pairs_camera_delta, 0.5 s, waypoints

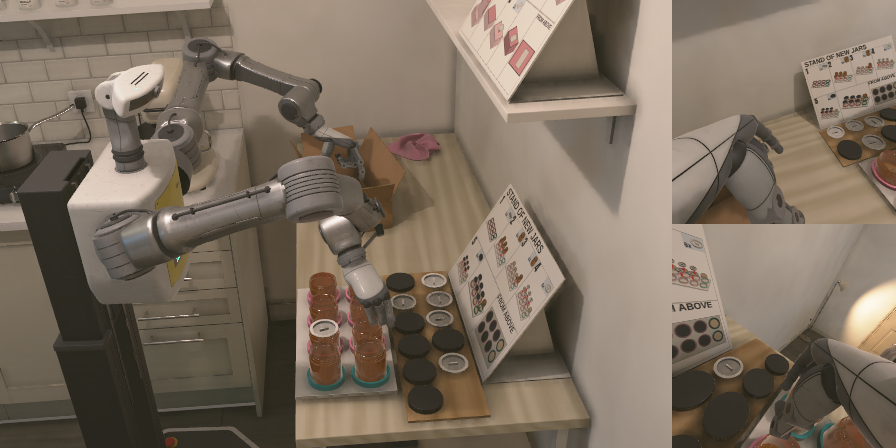R 111 214 1585, 30 83 47, 28 40 -87, 6, tips 17 35 122, 18 67 124, 7 47 80, -11 44 71. L 20 -127 1953, 9 98 18, -99 11 -8, 55, tips 11 -2 134, 16 -100 136, 7 -47 80, -11 -44 71. Base. Camera 1101, -5 -86 -50

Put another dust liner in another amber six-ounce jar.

R: position x=+144 y=+67 z=-3 rotation rx=-0.9 ry=-13.4 rz=+8.2 grip=+1 thumb thumb_x=+0 thumb_y=+0 thumb_z=+0 index index_x=+0 index_y=+0 index_z=+0 middle middle_x=+0 middle_y=+0 middle_z=+0 ring ring_x=+0 ring_y=+0 ring_z=+0 | L: position x=-1 y=+0 z=+1 rotation rx=-0.1 ry=+0.0 rz=+0.0 grip=+1 thumb thumb_x=+0 thumb_y=+1 thumb_z=+0 index index_x=+0 index_y=+0 index_z=+0 middle middle_x=+0 middle_y=+0 middle_z=+0 ring ring_x=+0 ring_y=+0 ring_z=+0 | base forward=+0 left=+0 turn_left=+0.0
